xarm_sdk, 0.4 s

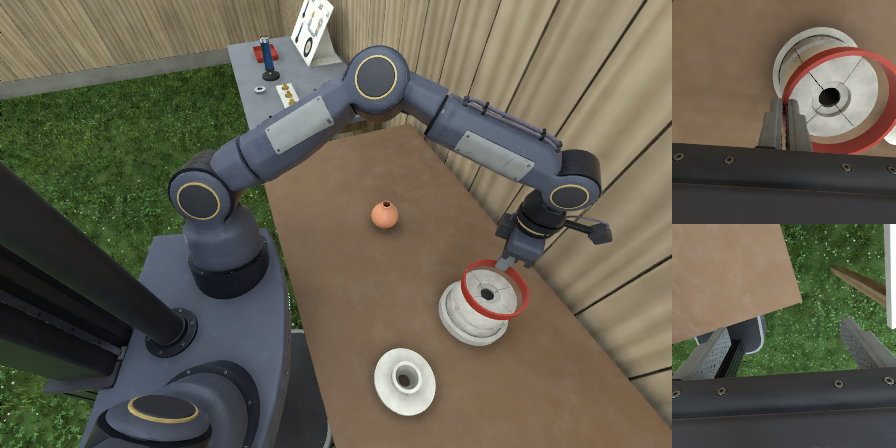R 375 -425 255, 0 0 -100, 0 -100 0, 110. L 620 75 151, -1 -1 -100, -58 -82 2, 4. Base. Camera 265 -208 681, 4 61 -79, 100 -8 -2
right.set_servo_cartesian([375.0, -424.5, 255.2, -179.9, 0.1, 0.0])
right.set_gripper_position(850)
left.set_servo_cartesian([619.5, 75.0, 151.2, 179.0, 0.0, -35.3])
left.set_gripper_position(28)
base.move(0.0, 0.0, 0.0)

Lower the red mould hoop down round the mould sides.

right.set_servo_cartesian([375.1, -424.6, 255.1, -180.0, 0.0, 0.0])
left.set_servo_cartesian([619.0, 78.1, 143.5, 178.6, 0.5, -35.4])
left.set_gripper_position(3)
base.move(0.2, 0.0, 0.0)
